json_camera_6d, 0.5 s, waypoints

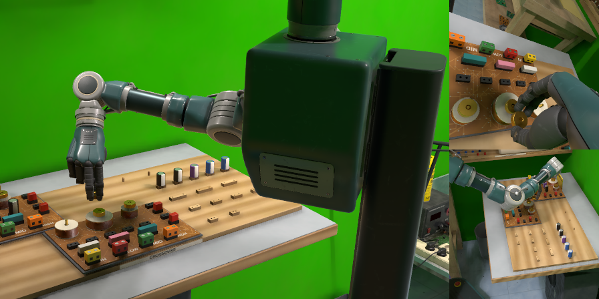R -278 91 1449, -5 93 36, 8 36 -93, 19, tips 15 29 124, 24 62 125, 7 63 125, -10 42 57, -22 41 52. Base. Camera 705, 4 -93 -36
{"arm": {"position": [-0.278, 0.091, 1.449], "rotation": [0.996, 0.016, 0.090, 0.078, 0.362, -0.929], "gripper": 0.019, "thumb": [0.015, 0.029, 0.124], "index": [0.024, 0.062, 0.125], "middle": [0.007, 0.063, 0.125], "ring": [-0.010, 0.042, 0.057], "little": [-0.022, 0.041, 0.052]}, "base": [0.000, 0.000, 0.000]}

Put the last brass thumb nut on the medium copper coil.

{"arm": {"position": [-0.328, 0.122, 1.384], "rotation": [0.882, -0.136, 0.450, 0.469, 0.338, -0.816], "gripper": 0.004, "thumb": [0.017, 0.038, 0.122], "index": [0.023, 0.058, 0.125], "middle": [0.006, 0.060, 0.124], "ring": [-0.010, 0.042, 0.057], "little": [-0.022, 0.041, 0.051]}, "base": [-0.001, 0.000, 0.000]}
